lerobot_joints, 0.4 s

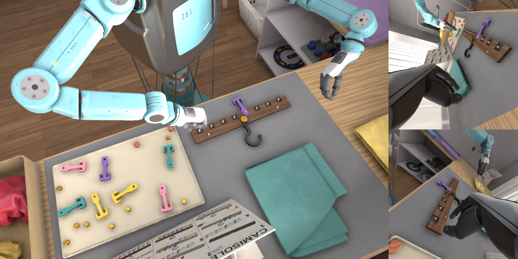R joints 55 83 -83 130 68 -29 -6, 335 -257 88, -1 3 -100, 58 81 2, 11, tips 15 28 124, 16 65 125, 6 44 74. L joints 65 15 -38 50 86 -74 -106, 634 97 147, 44 -26 -86, 34 93 -10, 10, tips 15 -34 124, 21 -59 125, 4 -59 125. Torso joints 320. Base. Camera 651 -587 880, -34 35 -87, 77 63 -5
{"right_j1.pos": 54.8, "right_j2.pos": 83.5, "right_j3.pos": -82.8, "right_j4.pos": 129.9, "right_j5.pos": 67.9, "right_j6.pos": -29.5, "right_j7.pos": -5.7, "right_grip.pos": 12, "right_thumb_x.pos": 15.1, "right_thumb_y.pos": 28.1, "right_thumb_z.pos": 124.3, "right_index_x.pos": 15.5, "right_index_y.pos": 65.1, "right_index_z.pos": 125.4, "right_middle_x.pos": 6.5, "right_middle_y.pos": 43.5, "right_middle_z.pos": 74.0, "left_j1.pos": 64.7, "left_j2.pos": 15.1, "left_j3.pos": -37.8, "left_j4.pos": 49.6, "left_j5.pos": 85.6, "left_j6.pos": -73.6, "left_j7.pos": -106.5, "left_grip.pos": 10, "left_thumb_x.pos": 14.9, "left_thumb_y.pos": -34.2, "left_thumb_z.pos": 124.5, "left_index_x.pos": 21.1, "left_index_y.pos": -59.1, "left_index_z.pos": 125.1, "left_middle_x.pos": 4.0, "left_middle_y.pos": -59.3, "left_middle_z.pos": 125.3, "t1.pos": 319.9, "forward.pos": 0.0, "left.pos": 0.0, "turn_left.pos": 0.0}

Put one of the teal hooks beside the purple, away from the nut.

{"right_j1.pos": 51.6, "right_j2.pos": 93.2, "right_j3.pos": -84.4, "right_j4.pos": 125.5, "right_j5.pos": 85.8, "right_j6.pos": -21.6, "right_j7.pos": -26.6, "right_grip.pos": 12, "right_thumb_x.pos": 15.0, "right_thumb_y.pos": 28.0, "right_thumb_z.pos": 124.3, "right_index_x.pos": 15.3, "right_index_y.pos": 64.6, "right_index_z.pos": 125.4, "right_middle_x.pos": 6.4, "right_middle_y.pos": 43.6, "right_middle_z.pos": 74.2, "left_j1.pos": 64.7, "left_j2.pos": 15.1, "left_j3.pos": -37.8, "left_j4.pos": 49.6, "left_j5.pos": 85.5, "left_j6.pos": -73.6, "left_j7.pos": -106.4, "left_grip.pos": 11, "left_thumb_x.pos": 14.7, "left_thumb_y.pos": -34.1, "left_thumb_z.pos": 124.2, "left_index_x.pos": 21.2, "left_index_y.pos": -59.3, "left_index_z.pos": 125.2, "left_middle_x.pos": 4.0, "left_middle_y.pos": -59.1, "left_middle_z.pos": 125.0, "t1.pos": 319.9, "forward.pos": 0.0, "left.pos": 0.0, "turn_left.pos": 0.0}
